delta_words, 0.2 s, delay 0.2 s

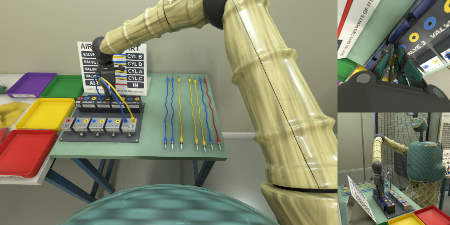R -293 529 582, -15 99 -7, 41 0 -91, 12. Camera 1454, 0 76 65, 100 0 0

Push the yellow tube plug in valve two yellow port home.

R right 1 up 5 tipaway 0 close 12
